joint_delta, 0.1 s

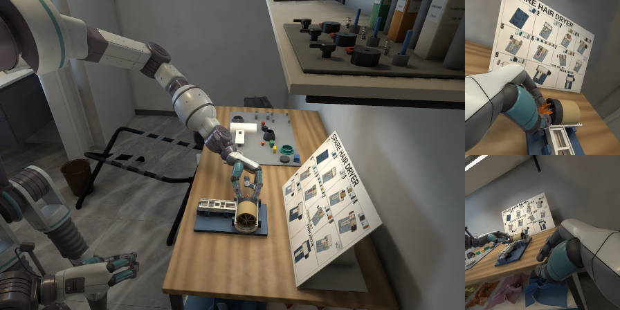R joints -4 43 -38 123 22 -9 60, 383 4 67, 8 86 -50, 97 5 25, 6, tips 22 45 153, 30 71 155, 6 71 154. L joints 15 70 -41 100 -3 1 131, 595 371 65, 29 -77 -57, -94 -34 -1, 13, tips 22 -34 153, 23 -79 154, 9 -55 80. Torso joints 560. Base. Camera 817 -338 728, -31 77 -56, 92 38 2

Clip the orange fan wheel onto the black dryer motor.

R501501500499501501500501t500501499i500500500m500500500 L516500482499502502502487t501493499i501508498m500500500 B500500500
